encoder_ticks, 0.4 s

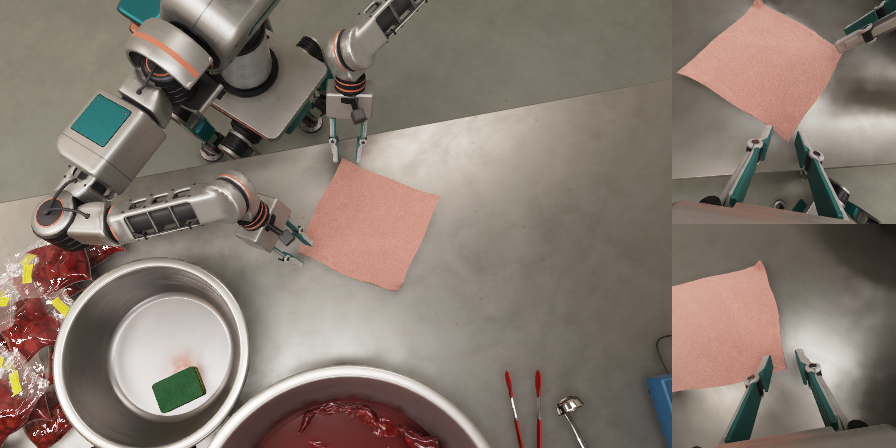R joints 113 89 -74 132 -123 93 7, 548 -425 39, 47 8 -88, 16 -99 0, 40. L joints 133 1 -95 104 -113 73 29, 509 -176 39, 25 -40 -88, -85 -53 0, 40. Torso joints 130. Camera 748 -588 1219, -14 21 -97, 83 55 0
3331,3063,1207,3553,645,3103,2131,40,3565,2057,972,3227,763,2876,2380,40,130

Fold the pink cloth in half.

3336,3078,1217,3569,651,3120,2123,40,3572,2072,978,3253,764,2882,2388,40,131
